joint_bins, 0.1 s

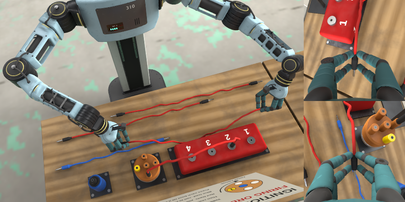R joints 83 48 -92 95 88 -55 62, 560 -135 905, 27 38 -89, 94 -30 16, 4, tips 18 -11 129, 19 10 129, -19 13 130, -19 -13 130. L joints 58 57 -46 49 94 -80 -6, 577 475 896, 30 -39 -87, -95 -25 -21, 4, tips 19 12 129, 19 -8 128, -19 -13 130, -19 13 130. Torso joints 681. Base. Camera 907 -48 1878, -45 7 -89, 27 96 -6

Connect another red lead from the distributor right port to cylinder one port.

126 132 131 132 123 138 138 0 128 128 128 128 128 128 128 128 128 128 128 128 126 126 134 126 136 131 129 0 128 128 128 128 128 128 128 128 128 128 128 128 128 128 128 128
